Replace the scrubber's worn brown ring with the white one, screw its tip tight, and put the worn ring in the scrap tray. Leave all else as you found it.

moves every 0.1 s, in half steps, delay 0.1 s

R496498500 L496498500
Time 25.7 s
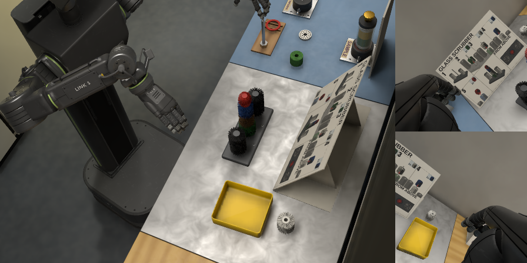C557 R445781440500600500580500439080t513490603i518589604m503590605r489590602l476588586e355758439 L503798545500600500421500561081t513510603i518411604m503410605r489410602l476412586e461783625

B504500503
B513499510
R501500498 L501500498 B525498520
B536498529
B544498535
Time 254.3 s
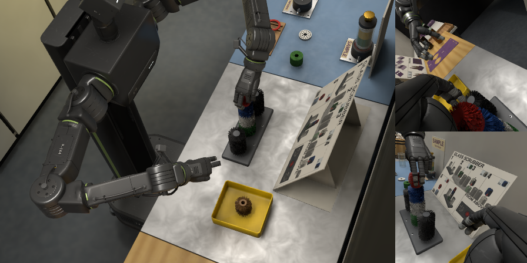C557 R459832430494586550599499514073t512496605i520582606m505583606r492534555l482533550e364799397 L495834487500600501543499590050t513492605i520430605m505430606r492466556l482467550e497783579

L497496503496372500500e440370483
L495496502497372501500e453400467
L497498501498372499500e470436453
L500498500499370497500
L503496499498368495500
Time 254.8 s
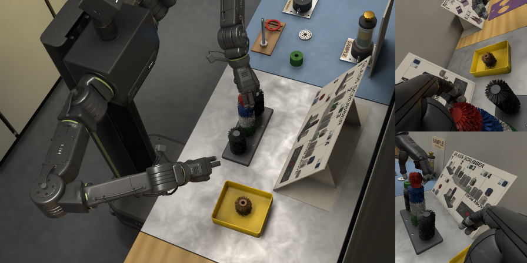C557 R458832430494586550599499514073t512496605i520582606m505583606r492534555l482533550e364799397 L494834487498600501459498591050t513492605i520430605m505430606r492466556l482467550e488764578

L503496499498368495500e476458397
L500496500500368496500e465452383
L499496502500372496500
L498496504502384496500e462472390
L498498504502402496500e458476404
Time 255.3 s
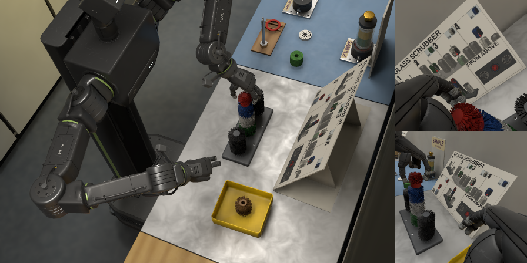C557 R459832430494586550599499514073t512496605i520582606m505583606r492534555l482533550e364799397 L494834487499600499403499524050t513492605i520430605m505430606r492466556l482467550e483755560

L498498504503424497500e457478421
L498498504503444499500
L497498503501466498500
hold
hold
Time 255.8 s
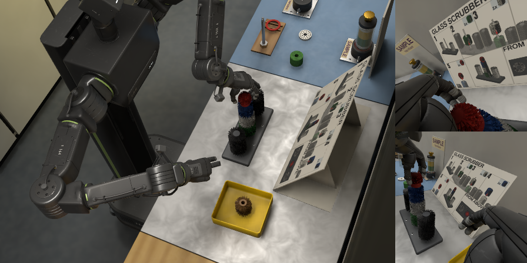C557 R458832430494586550599499514073t512496605i520582606m505583606r492534555l482533550e364799397 L494834487500600500403500474050t513492605i520430605m505430606r492466556l482467550e476752546

hold
hold
Lt500499500i500501500m500501500
Lt500495500i500505500m500505500
hold
Lt500495500i500505500m500505500
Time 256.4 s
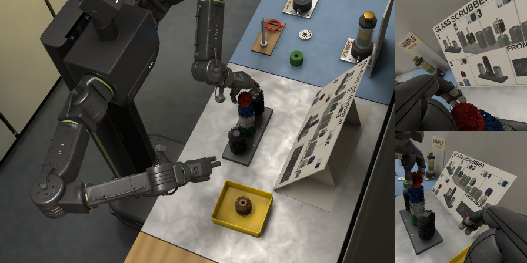C557 R458832430494586550599499514073t512496605i520582606m505583606r492534555l482533550e364799397 L494834487501600500405501470045t513490605i520432606m505432606r492466556l482467550e475752545

Lt500496500i500505500m500506500
Lt500496500i500505500m500506500
Lt500496500i500501500m500501500
Lt500493499i500504499m500504498
Lt501483496i499508498m500508497r500500498l501500498
Lt502474492i499514497m500514495
Lr500500497
Lt502474493i498515497m500515496l501500498
Lr500500498
Lr500500498l500500498
hold
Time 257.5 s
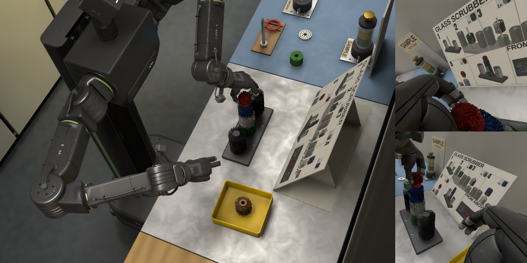C557 R459832430494586550599499514073t512496605i520582606m505583606r492534555l482533550e364799397 L494834487501600500405501470034t513484604i520437605m505438605r492466552l483467547e475752545

Lt503473492r500500498l500500498
hold
Lm500514495r500500498l500499498
L499500502
L499500502500504500500
L497500501500512500500r500499499l500499499
L497500501500526500500
L497500501500544500500
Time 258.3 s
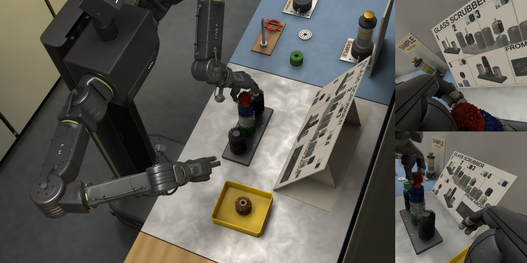C557 R458832430494586550599499514073t512496605i520582606m505583606r492534555l482533550e364799397 L494834487501600500404501472034t513484604i520437605m505438605r492466549l482466544e475752545

L497500501500560500500e512496544
L499500502500578500500r500499499
L499500502500590500500
L499500502499598502500e528516588
L499500502499602502500
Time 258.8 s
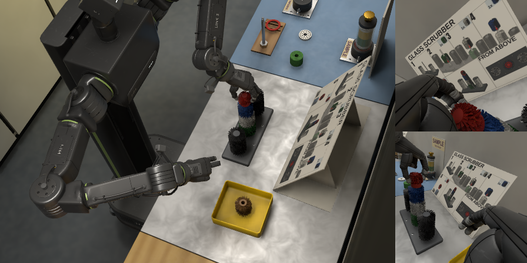C557 R458832430494586550599499514073t512496605i520582606m505583606r492534555l482533550e364798397 L494834487501600500402501520034t513484604i519437605m505438605r492465548l482465543e478752555

L499500502499604502500
L499500502498604499500e541554593
L498500504498604499500
L498500504498604499500
L498500504498604499500
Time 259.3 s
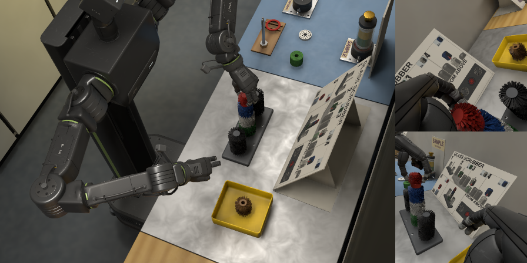C557 R459832430494586550599499513073t512496605i520582606m505583606r492534555l482533550e364799397 L494834487500600500439500579034t513484604i519437605m505438605r492465547l482465543e485759573

L497500501498604499500
L499500502498604499500
L499500502497604501500
L499500502499604502500
L499500502499604502500
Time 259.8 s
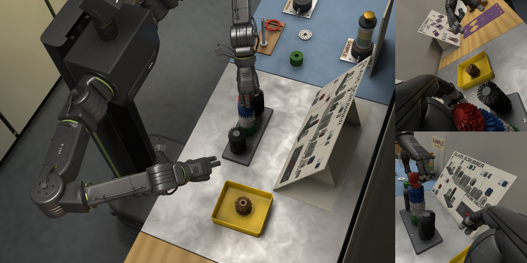C557 R458832430494586550599499513073t512496605i520582606m505583606r492534555l482533550e364799397 L495834487501600500506500600034t514484604i520437605m505438605r492465547l482465543e493773582

L498500504499606502500t500473492m500513496r499499499e532576461
L498500504499602502500
L497500503499594502500
L497500503499580502500e512522440
L498500504501562503500
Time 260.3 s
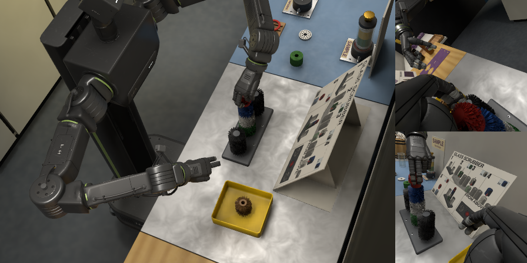C557 R458832430494586550599499513073t512496605i520582606m505583606r492534555l482533550e364798397 L495834486501600499568500574034t514484604i520437605m505438605r491464547l482465543e498788576

L498498504501546503500
L498498504502528501500
hold
hold
hold
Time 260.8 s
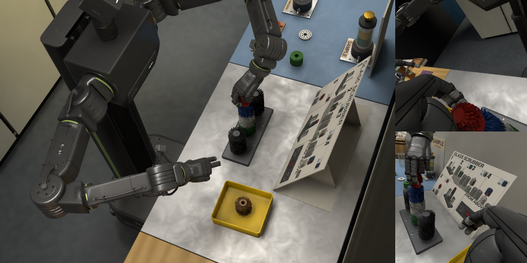C557 R459832430494586550599499514073t512496605i520582606m505583606r492534555l482533550e364799397 L494834486500600500584500554034t514484604i520437605m505438605r491464547l482465543e499790569

hold
Lt499482496i500510498m500509497
Lt500496500i500502500m500502500
Lt500501500i500499500m500499500
Lt500501500i499498500m500499500
Lt500501500i499498500m500498500
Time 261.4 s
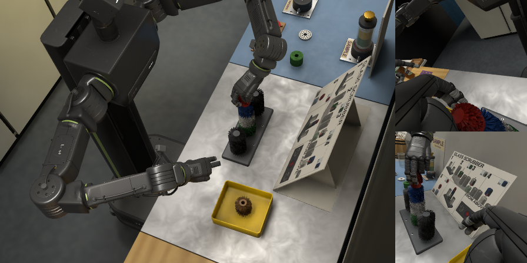C557 R458832430494586550599499514073t512496605i520582606m505583606r492534555l482533550e364799397 L494834486500600500584500554038t513486605i520435606m505436606r491464547l482465543e499789569

Lt500502500i500498500m500498500
Lt500507500i500494500m500494500r500500501l500500501
Lt500506500m500494500r501503503l500500503
Lt500504500i500497500r500502505l500501503
Lr500501503l501502505
Lr500500502l501502503
Lr500499503
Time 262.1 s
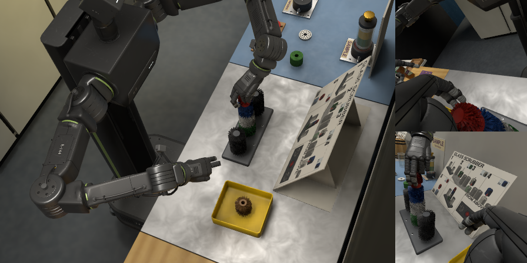C557 R459832430494586550599499514073t512496605i520582606m505583606r492534555l482533550e364799397 L494834487500600500584500554051t513492605i520430606m505429606r491466551l482466546e499789569

L499500502500496500500l500500501
L499500502500484500500t500499500r500499503l500500502
L498500504500468500500r500500502
L497500503500446500500e492480540
L497498503500426500500r500501501
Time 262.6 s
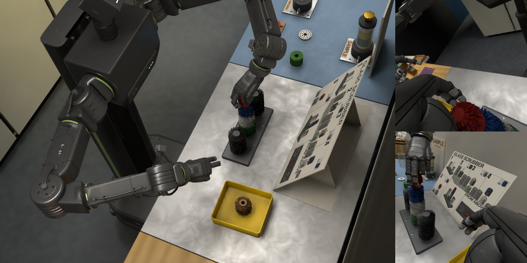C557 R459832430494586550599499514073t512496605i520582606m505583606r492534555l482533550e364799397 L495834486500600500580500560050t513492605i520430606m505429606r492465555l482467550e499789570

L498498504498404499500
L498498504498386499500m500501500e471434557
L497498503498376499500
L495496502496374500500e444374509
L495496502496374500500
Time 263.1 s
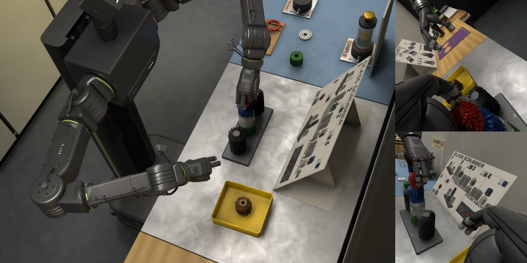C557 R459832430494586550599499514073t512496605i520582606m505583606r492534555l482533550e364799397 L495835487501600502527498596050t513492605i520430606m505430606r492466556l482467550e495779581

L495496502497376501500e443386461
L497496503498374499500e464430452
L499496502498372499500
L504496500497370497500
L504496500498368495500e474460398
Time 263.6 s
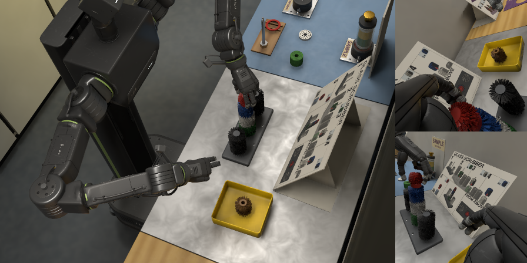C557 R458832430494586550599499514073t512496605i520582606m505583606r492534555l482533550e364799397 L494835487498600501444498583050t513492605i520430606m505430606r492466556l482467550e486759575

L503496499500368496500
L498496499500372494500e465470381
L497496501502384496500e459476387
L497498503502400496500
L498498504503420499500
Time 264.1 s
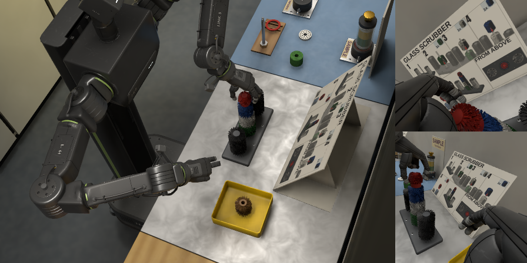C557 R458832430494586550599499514073t512496605i520582606m505583606r492534555l482533550e364798397 L494834487499600499400499510050t513492605i520430606m505430606r492466556l482467550e479753555

L498498504503440499500
L498500504503464499500
hold
hold
hold
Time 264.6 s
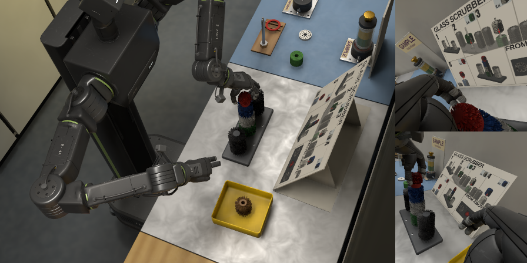C557 R459832430494586550599499514073t512496605i520582606m505583606r492534555l482533550e364799397 L494834487500600500405500470050t513492605i520430606m505430606r492466556l482467550e476752545

hold
Lt499497500i500503500m500504500
Lt499496500i500504500m500506500
Lt500496500i500504500
Lt500496500i500505500m500506500
Lt500496500i500505500m500506500
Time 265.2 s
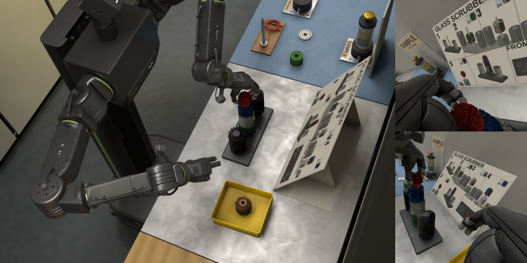C557 R458832430494586550599499514073t512496605i520582606m505583606r492534555l482533550e364799397 L494834487500600500405501470042t513488605i520434606m505435606r492466556l482467550e476752545

Lt500496500i500506500m500501500
Lt500501500i500506500m500500499
Lt500493499i500504499m500505498
Lt501483497i499508498m500511497r500500498l500500498
Lt502478495i499510497m500513496l501500498
Lt501481496i499509498m500511497r500500497
Ll501499498
Lr500500498
Lr500500498l500500498
hold
Lr500500498l500500498
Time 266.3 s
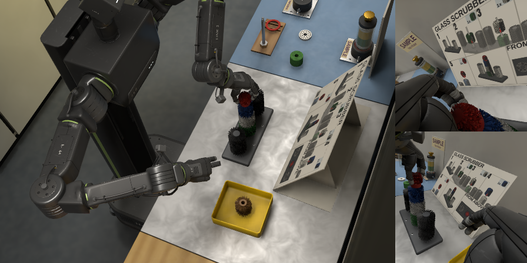C557 R459832430494586550599499514073t512496605i520582606m505583606r492534555l482533550e364799397 L494834487500600500405501470035t513485605i520438605m505438605r492466551l482467546e476752545

hold
Lr500500498l500500498
hold
L497500503498506499500e497496501
L497500503498518499500r500499499l500499499e499496508
L497500503500534500500t501481495i499510498m500511497
L497500503500550500500t501478494i499511497m500513496r500499499
L497500503500568500500t501476493i498513497m500514496l500499499
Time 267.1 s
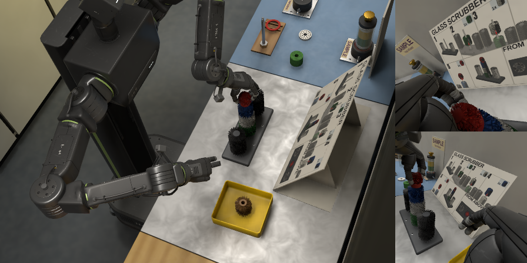C557 R459832430494586550599499514073t512496605i520582606m505583606r492534555l482533550e364799397 L494834487501600500403501477035t513485604i520438605m505437605r492466548l482466544e475751546

L498498504500584500500t501475493m500515495r500499499e522504570
L498498504500594500500
L498498504500600500500e528518588
L498500504499604502500
L498500504499606502500
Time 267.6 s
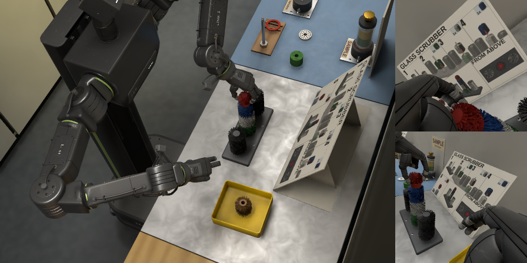C557 R458832430494586550599499514073t512496605i520582606m505583606r492534555l482533550e364799397 L494834487500600500405500531034t513485604i520438605m505438605r492465547l482465543e480753560

L498500504497604501500e541558593
L498498504498604499500
L498498504498604499500
L499500502498604499500
L501500503497604501500
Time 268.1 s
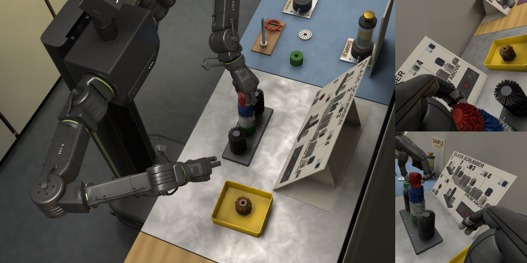C557 R459832430494586550599499513073t512496605i520582606m505583606r492534555l482533550e364799397 L494835487500600501450499586034t513484604i519438605m505438605r492465547l482465543e487762576

L501498503497604501500
L501498503497604501500
L501498503497604501500
L499498502497606501500e534584475
L499498502498606504500t499474492i499513497m500513496r499499499
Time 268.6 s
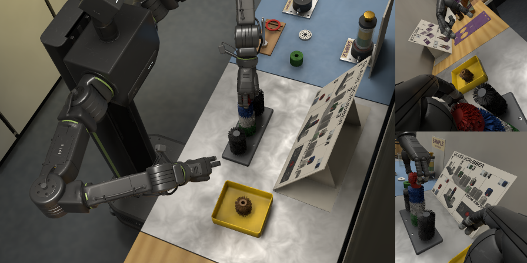C557 R458832430494586550599499513073t512496605i520582606m505583606r492534555l482533550e364799397 L494835487501600501518499598034t514485605i520438605m505438605r492465547l482465543e495779582

L499498502498600504500
L499498502498588504500e516534442
L498498504499572502500
L498498504500556500500
L499498502500538500500
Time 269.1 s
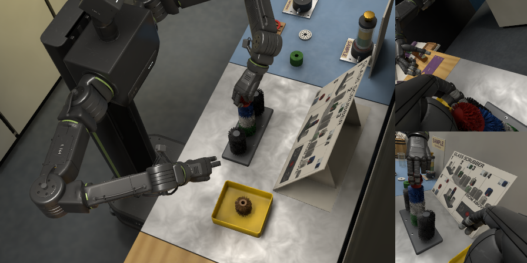C557 R459832430494586550599499514073t512496605i520582606m505583606r492534555l482533550e364798397 L494835487500600500574500567034t514484604i520438605m506438605r491464547l482465543e499789573

hold
hold
hold
hold
Lt498478494i499511497m499512496
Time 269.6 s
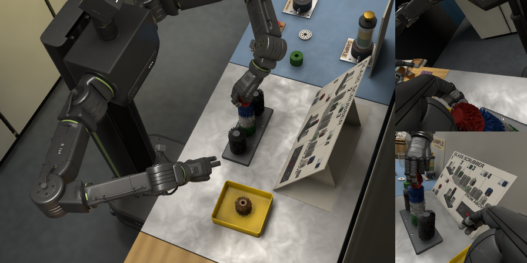C557 R458832430494586550599499514073t512496605i520582606m505583606r492534555l482533550e364798397 L494835487500600500584500554036t514485604i520437605m506437606r491464547l482465543e499790569

Lt499489498i499505499m500506499
Lt501500500i499500500m501500500
Lt500501500i500499500m500499500
Lt500501500i500498500m500498500
L498498504t499501500i500498500m500498500
Lt499503500i500497500m500497500
Lt499507500i500493500m500494500r500500501l500500501
Lt499505500i500495500r500502505l501502505
Lr500501504l500501503
Lr500502506l501502505
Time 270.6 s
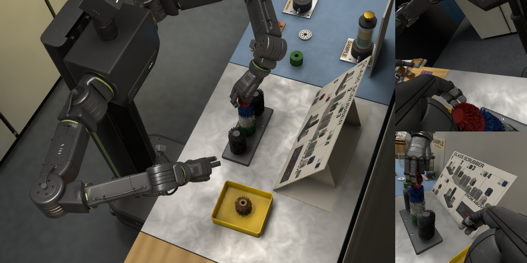C557 R458832430494586550599499514073t512496605i520582606m505583606r492534555l482533550e364798397 L494834487500600500584500554050t513492605i520430605m506430606r491465549l482466545e499790569

hold
Lt500499500r500501504l501501503
L499500502500492500500e498494506
L499500502500478500500l500500501e496488514
L499500502500458500500
